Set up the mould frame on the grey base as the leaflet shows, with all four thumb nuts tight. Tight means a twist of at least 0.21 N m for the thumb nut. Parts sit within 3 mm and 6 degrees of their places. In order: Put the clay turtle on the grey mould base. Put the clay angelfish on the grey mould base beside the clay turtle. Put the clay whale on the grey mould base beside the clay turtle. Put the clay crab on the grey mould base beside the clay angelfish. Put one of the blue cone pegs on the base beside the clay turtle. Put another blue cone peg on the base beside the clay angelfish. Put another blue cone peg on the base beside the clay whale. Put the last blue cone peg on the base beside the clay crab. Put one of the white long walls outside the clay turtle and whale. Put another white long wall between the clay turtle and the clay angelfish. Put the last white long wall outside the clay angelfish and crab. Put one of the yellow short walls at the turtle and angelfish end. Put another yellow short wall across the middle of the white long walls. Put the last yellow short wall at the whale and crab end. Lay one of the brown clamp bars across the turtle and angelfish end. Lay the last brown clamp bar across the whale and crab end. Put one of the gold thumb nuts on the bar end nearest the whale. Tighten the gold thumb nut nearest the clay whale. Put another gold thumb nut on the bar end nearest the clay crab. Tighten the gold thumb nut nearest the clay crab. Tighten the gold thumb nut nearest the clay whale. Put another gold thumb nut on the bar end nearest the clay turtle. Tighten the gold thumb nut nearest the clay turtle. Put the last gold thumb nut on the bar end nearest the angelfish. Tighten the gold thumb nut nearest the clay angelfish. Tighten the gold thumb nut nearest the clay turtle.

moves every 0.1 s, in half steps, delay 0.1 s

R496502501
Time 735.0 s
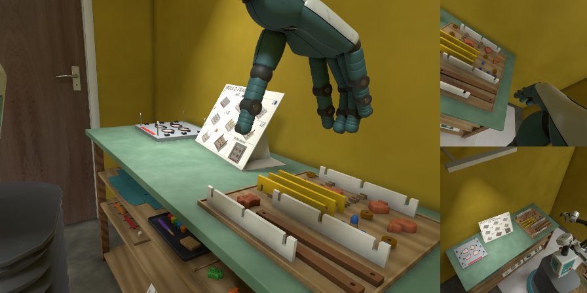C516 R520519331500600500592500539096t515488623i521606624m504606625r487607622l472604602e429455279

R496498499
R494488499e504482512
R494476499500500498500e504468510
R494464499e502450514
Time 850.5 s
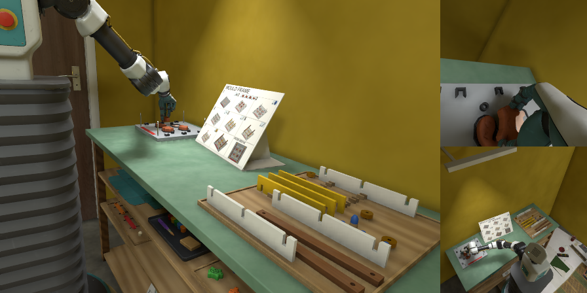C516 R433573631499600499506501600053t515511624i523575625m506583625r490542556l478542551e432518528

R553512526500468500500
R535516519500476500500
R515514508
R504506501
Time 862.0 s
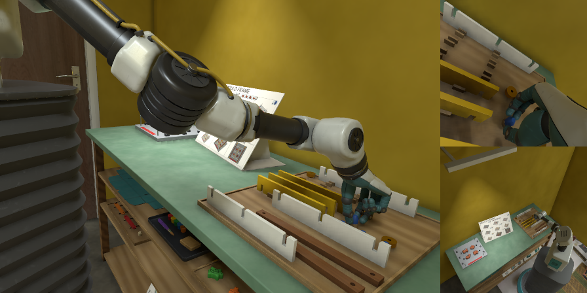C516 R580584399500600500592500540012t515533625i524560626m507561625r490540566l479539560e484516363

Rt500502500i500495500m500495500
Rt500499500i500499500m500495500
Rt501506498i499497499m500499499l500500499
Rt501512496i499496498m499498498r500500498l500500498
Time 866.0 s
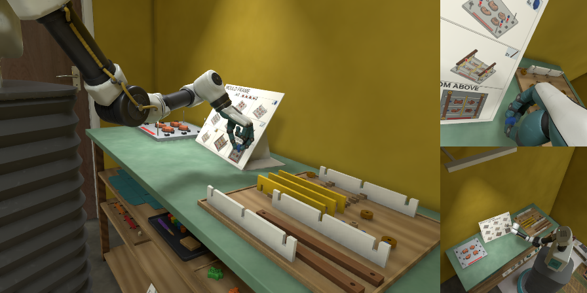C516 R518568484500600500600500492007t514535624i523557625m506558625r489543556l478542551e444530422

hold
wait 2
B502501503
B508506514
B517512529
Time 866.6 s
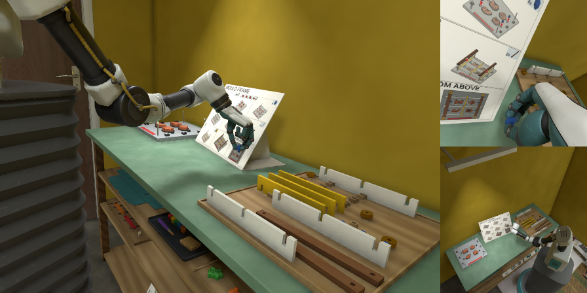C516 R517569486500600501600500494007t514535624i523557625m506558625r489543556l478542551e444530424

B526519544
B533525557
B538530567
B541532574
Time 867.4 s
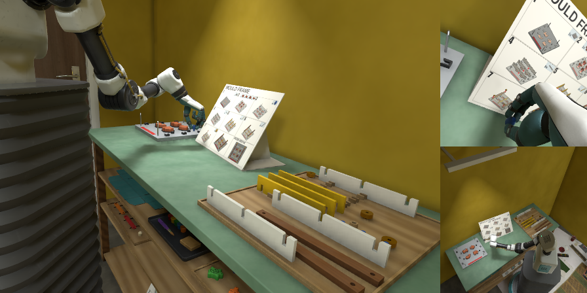C516 R466569567500600500596500530007t514535624i523557625m506558625r489543556l478542551e419530482

B528521550
B521515536
B512508520
hold
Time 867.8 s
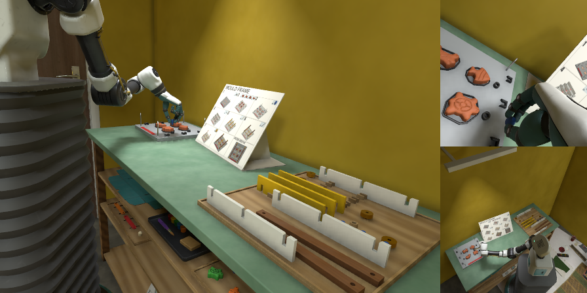C516 R445569586500600500592500540007t514535624i523557625m506558625r489543556l478542551e408530497

hold
hold
hold
hold
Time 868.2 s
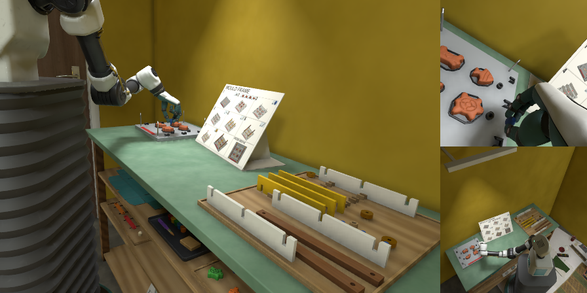C516 R445569586500600500592500540007t514535624i523557625m506558625r489543556l478542551e408530497

hold
hold
R495506521t502513496
R494516539
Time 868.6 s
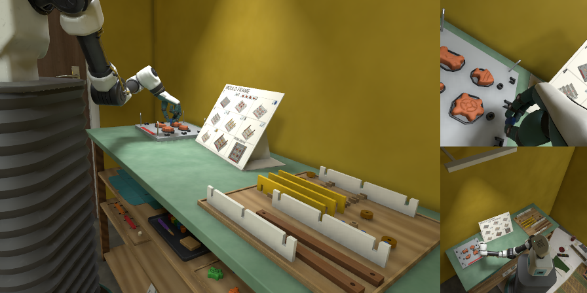C516 R445569587500600500592500540007t514535624i523557625m506558625r489543556l478542551e408529498

R494528539
R496538523
R497528509500498500500
hold
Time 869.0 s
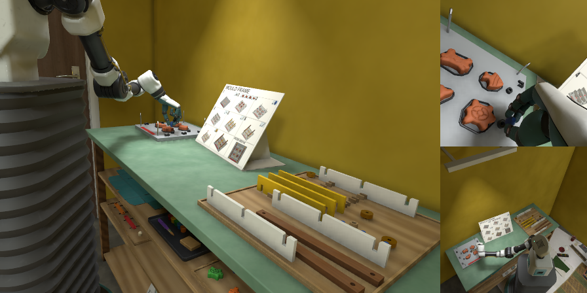C516 R444575593500600500591500541007t515535624i523557625m506558625r489543556l478542551e408525503

R498502498
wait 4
R498502500
hold
hold
R498500498
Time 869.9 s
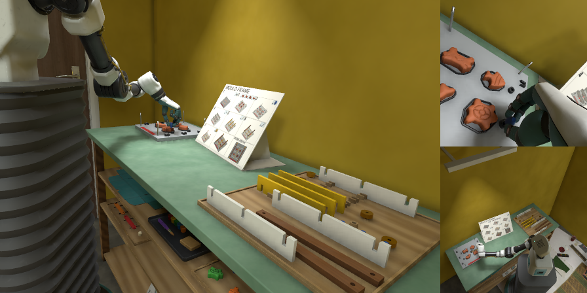C516 R444575593500600500591500541007t515535624i523557625m506558625r489543556l478542551e408525503

hold
R498502498
R502510498
R508520497
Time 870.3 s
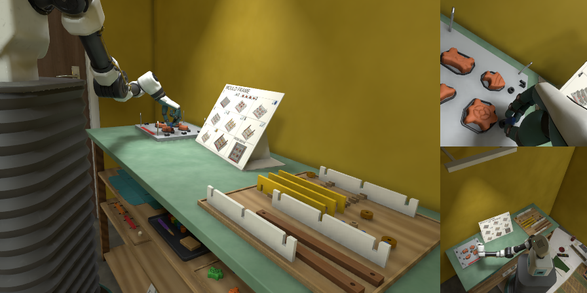C516 R444575593500600500591500541007t515535624i523557625m506558625r489543556l478542551e408525503

R509524494
R506524497
R500522498
R498518498
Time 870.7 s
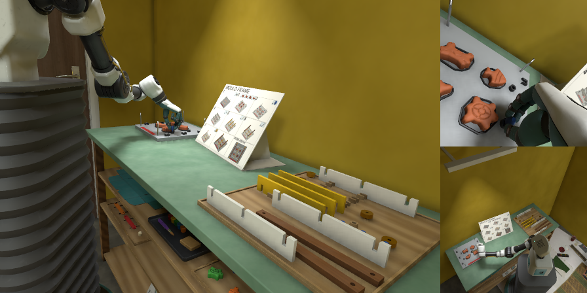C516 R446580593500600500591500541007t515535624i523558625m506558625r489543556l478542551e409525503

R498514498
hold
hold
hold
Rt500507498i499496499m500498499
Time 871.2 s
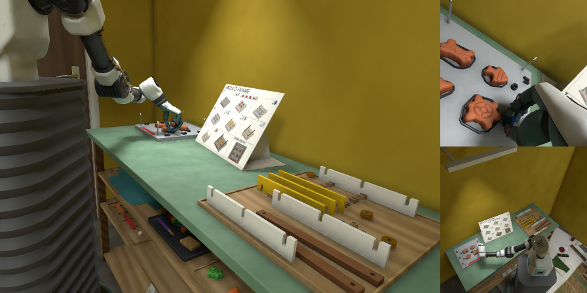C516 R446581593500600500591500541007t515535624i523557625m506558624r489543556l478542551e409525503

Rt500499500i500499500m500499500
Rt500498500i500502500m500502500
Rt500496500i500504500m500504500
Rt500493500i500509500m500509501r500499502l500499501
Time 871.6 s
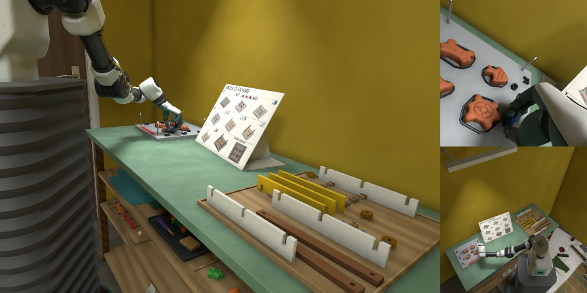C516 R446581593500600500591500541014t514532624i524561626m506561624r489543556l478542551e409525503

Ri500508500m500508501r500499504l501497503
Rt500497500i500505500m500504501l500499504
Ri500501500m500501500r500499506l500499503
R498484498l500500502
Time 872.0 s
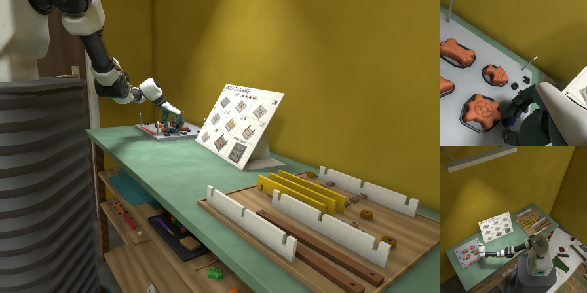C516 R446581593500600500591500541025t514527624i524567626m506567625r490541562l478540555e409525503

R498456498r500499504l500500503
R494442479
R487450445500500498500r500500502l501500502
R483472418l501500502
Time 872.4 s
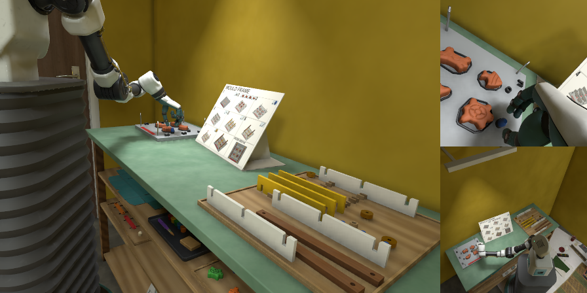C516 R444571586500600500591500541024t515527624i524567626m506567625r490540566l478540558e408529498

R483486418
R486496437
R490502465
hold
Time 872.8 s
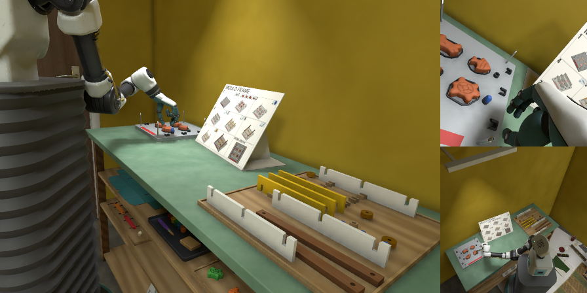C516 R442570576500600500591499541024t514527624i524567626m506567625r490541566l478540559e406537487

hold
hold
hold
B500500496
B499499486
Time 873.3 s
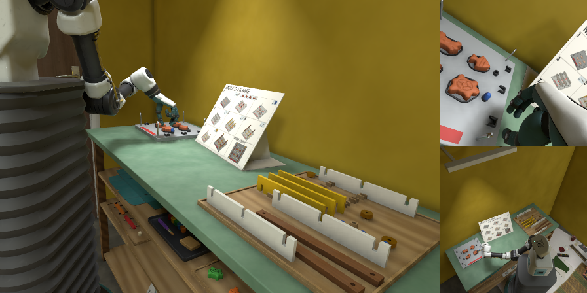C516 R443570575500600500592500540024t514527624i524567626m506567625r490541566l478540559e406537487

B498497472
B497496459
B496495447
B495495438
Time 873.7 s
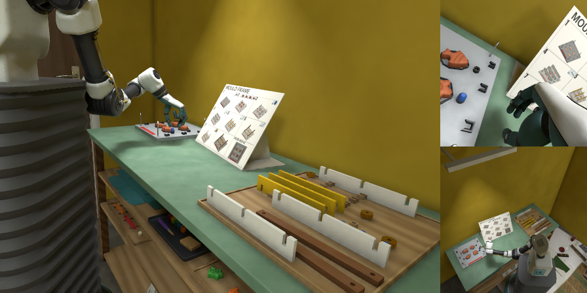C516 R461570562500600500596500528024t514527624i524567626m506567625r490541566l478540559e412537481

B494494430
B494494423
B494493420
B494493420
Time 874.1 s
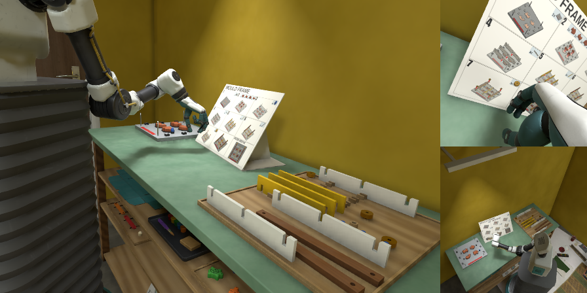C516 R483570539500600500600500510024t514527624i524567626m506567625r490541566l478540559e421537467

B493493421
B494494425
B494494432
B496495441
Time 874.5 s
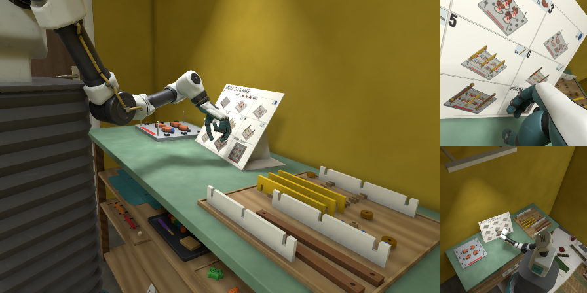C516 R504570509500600500599500488024t514527624i524567626m506567625r490541566l478540559e427537452

B497496451
B498497464
B498498478
hold
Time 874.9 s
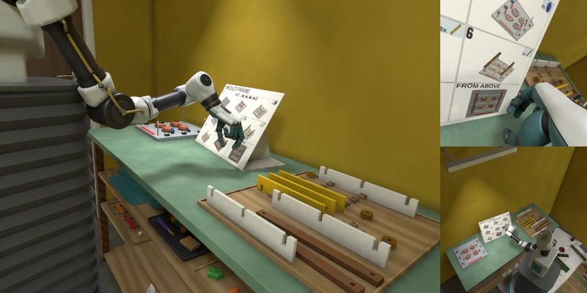C516 R511570492500600500597500477024t514527624i524567626m506567625r490541566l478540559e429537444

hold
hold
hold
hold
R512500476
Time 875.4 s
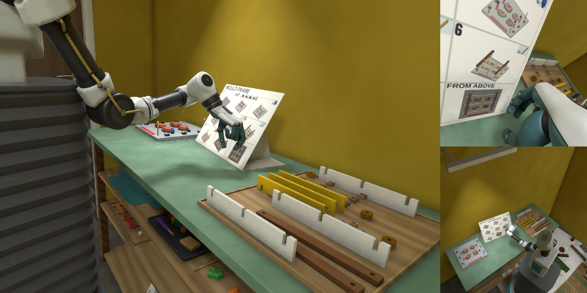C516 R511570491500600500597500477024t514527624i524567626m506567625r490541566l478540559e429537443

R528500449
R544502420500502500500
R552500408
R557502402
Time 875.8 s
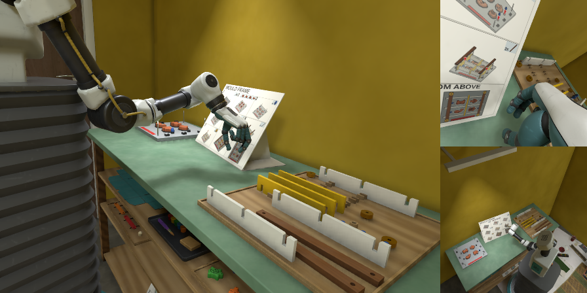C516 R518570480500600500597500476024t514527624i524567626m506567625r490541566l478540559e435539432

R559500401
R557500402500502500500
R557500400
R557500400
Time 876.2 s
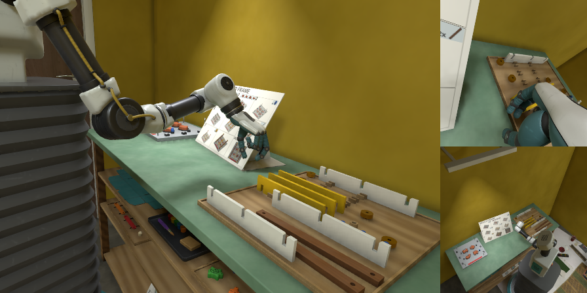C516 R531570458500600500597500476024t514527624i524567626m506567625r490541566l478540559e445538415

R559500399500502500500
R559498399
R557500400
R557500400500502498500
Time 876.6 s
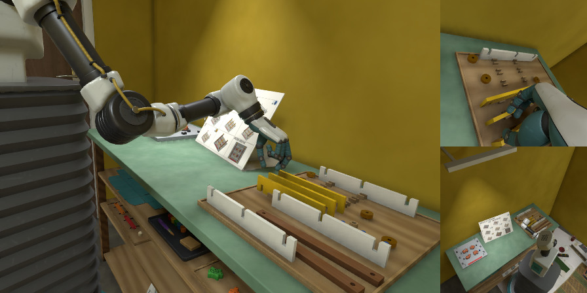C516 R542570440500600500597500475024t514527624i524567626m506567625r490541566l478540559e454531396

R557500402
R557500402
R557500402500502500500
R559500399
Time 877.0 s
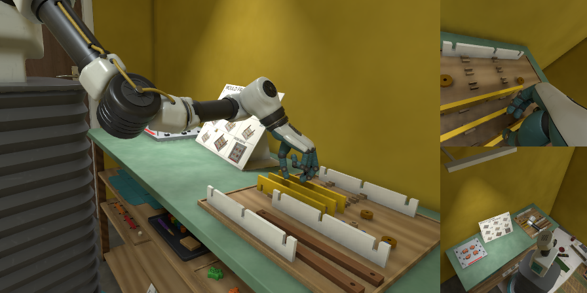C516 R555570418500600500596500474024t514527624i524567626m506567625r490541566l478540559e460522383

R557502402
R555508402500502498500
R554516406
R541526428
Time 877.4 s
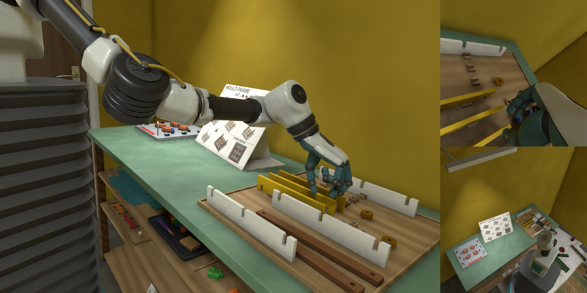C516 R567572398500600500596500473024t514527624i524567626m506567625r490541566l478540559e465515380

R525532457
R510526484
R501512496
hold
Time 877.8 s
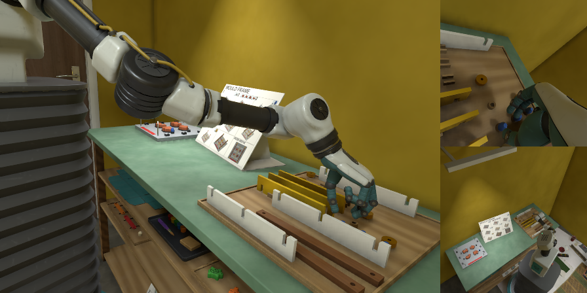C516 R570576392500600500596500473024t514527624i524567626m506567625r490541566l478540559e467515384

hold
hold
R496520499498502500500
R493538497
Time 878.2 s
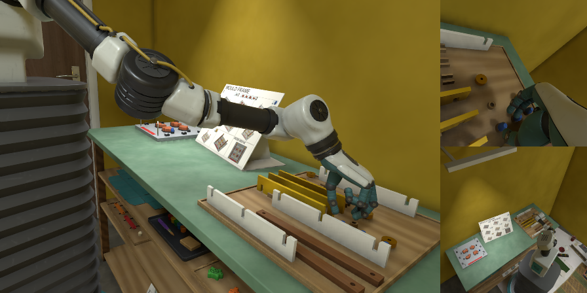C516 R570577392500600500596500472024t514527624i524567626m506567625r490541566l478540559e467515385

R494544499
R498534500
R498518500
hold
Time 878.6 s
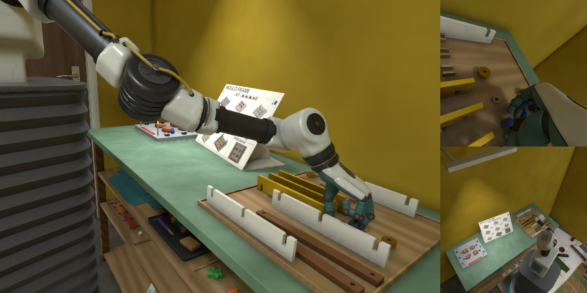C516 R570584392500600500596500472024t514527624i524567626m506567625r490541566l478540559e467517390

R498500500
hold
hold
Rt501505500i500494500m500495500
hold
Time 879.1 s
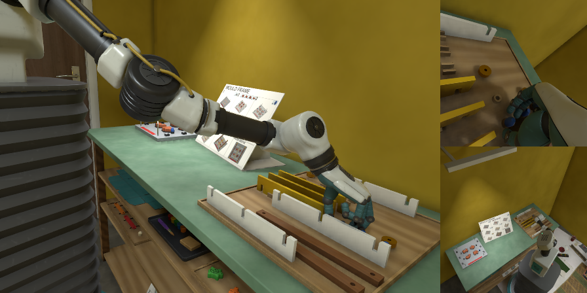C516 R570584392500600499596500472024t515527624i524567626m506567625r490541566l478540559e467517390

Ri500494500m500495500
Rt500504500i500494500m500495500
Rt500504500i500494500m500495500
Rt500504500i500494500m500495500
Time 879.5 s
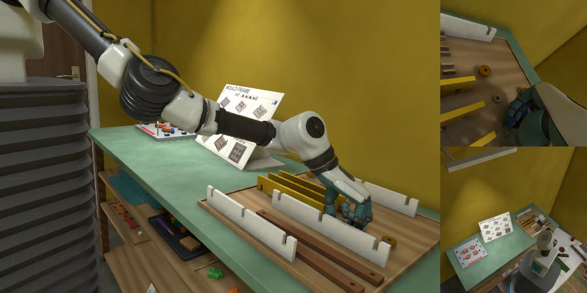C516 R570584392500600500596500472010t515533625i524558626m506559625r490541566l478540559e467517390

Rt500499500i500499499m500495500
Rt500504499i499496499m500499499
Rt501511497i499494498m500498498r500500498l501500499
Rt501515495i498492497m500496497r500500497l501500497
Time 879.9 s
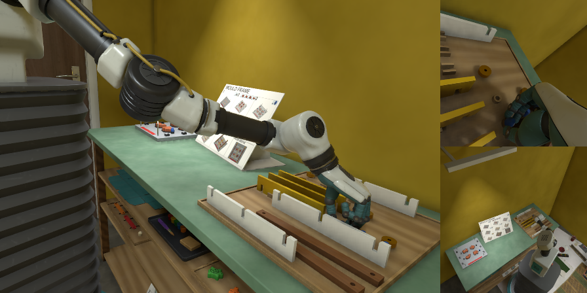C516 R570584392500600499596500472009t515532625i524557626m506557625r490541566l478540559e467517390

hold
Rt502514496i498492497m500494498r500500497l501500498
Rr500500497l500500498
Ri498491497l500500498
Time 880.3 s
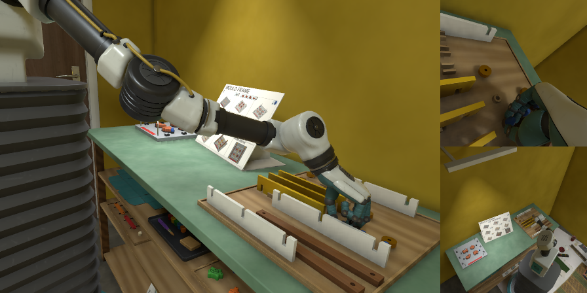C516 R570584392500600500596500472007t514535624i524557626m506557625r490540562l479540556e467517390

R498498500r500500497l500500498
hold
Rm499494497r500501497l500501498
hold
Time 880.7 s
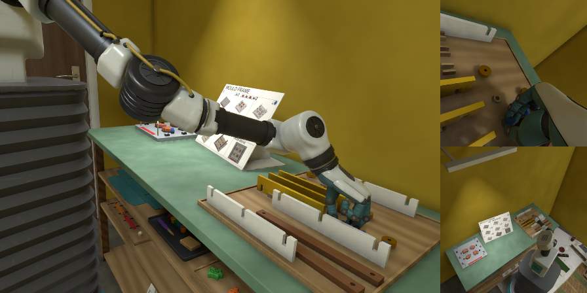C516 R570584392500600500596500472007t515534624i524557626m506557625r490540559l479540554e467517389

Rr500501498l500501498
R498496500t503515495r500501498
R498470500l500501499
R497442505i498490497r500501499
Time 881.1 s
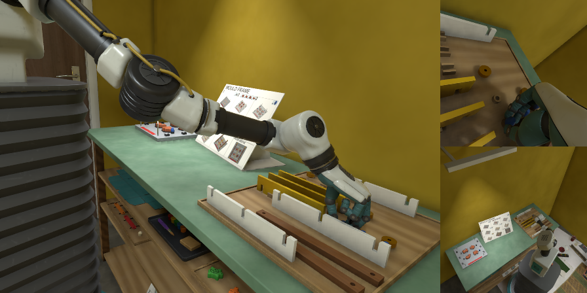C516 R570583392500600500596500472007t515535624i524557626m506557625r490542557l478541551e467517388

R482428527500496500500
R463436559500492500500
R445458586500488502500
R439480599500486502500
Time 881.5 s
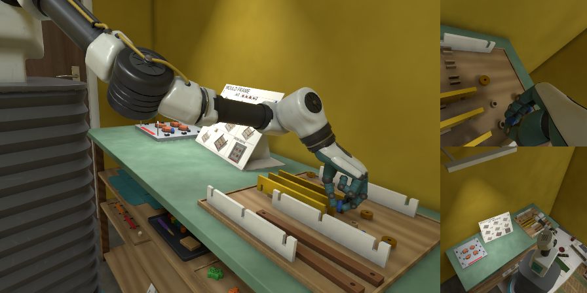C516 R564569401501600499597499476006t515535624i524557626m506557625r490542556l478542551e464514376

R434494608500486502500
R434500608502486502500
R436502608502486502500
R436502608500486500500
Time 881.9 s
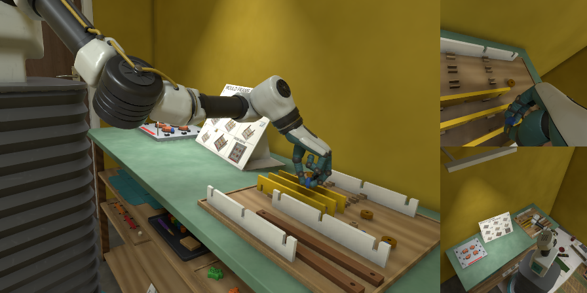C516 R553568419500600500599500484006t515535624i524557626m506556625r490542556l478542551e459522380

R436502608500484500500
R436500606500484500500
R436500606500486502500
R436502608500486500500
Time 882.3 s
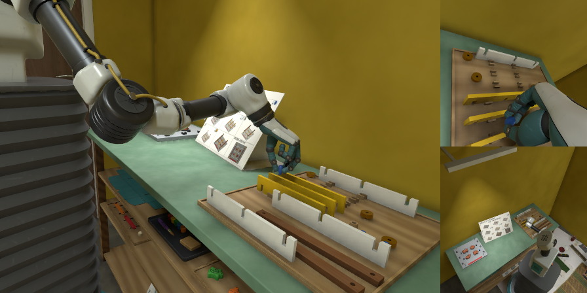C516 R539568443500600499600500496006t515535624i524557626m506556625r490542556l478542551e452532393

R436502608500486500500
R436502606500484500500
R436500606500484500500
R437502601500486500500
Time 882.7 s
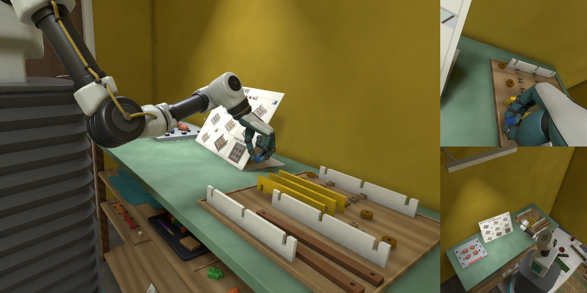C516 R526568464500600499600500506006t515535624i524557626m506556625r490542556l478542551e442539411

R447502588500488502500
R460502565500492502500
R478502536502496500500
hold
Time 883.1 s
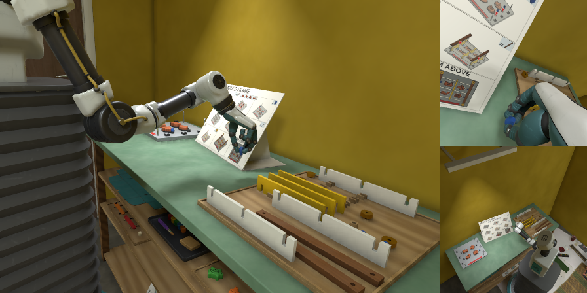C516 R518568477500600499599501512006t515535624i524557626m506556625r490542556l478542551e435541424

hold
hold
hold
hold
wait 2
